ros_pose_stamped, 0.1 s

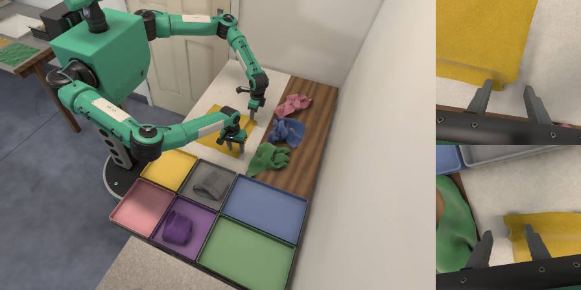R 669 -1 50, 21 1 -98, -98 0 -21, 49. L 663 253 49, 0 0 -100, -1 100 0, 49. Base. Camera 894 -695 1013, -26 56 -79, 91 42 0
right_pose: {position: {x: 0.6692, y: -0.0011, z: 0.0499}, orientation: {x: -0.704, y: 0.703, z: -0.072, w: 0.078}}
right_gripper: {position: 0.0494}
left_pose: {position: {x: 0.6628, y: 0.2533, z: 0.0490}, orientation: {x: 0.004, y: -1.000, z: 0.001, w: 0.002}}
left_gripper: {position: 0.0494}
base: {forward: 0.0000, left: 0.0000, turn_left: 0.000}

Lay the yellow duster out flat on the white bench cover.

right_pose: {position: {x: 0.6692, y: -0.0010, z: 0.0564}, orientation: {x: -0.704, y: 0.703, z: -0.065, w: 0.070}}
right_gripper: {position: 0.0524}
left_pose: {position: {x: 0.6619, y: 0.2543, z: 0.0569}, orientation: {x: 0.043, y: -0.999, z: 0.000, w: 0.000}}
left_gripper: {position: 0.0524}
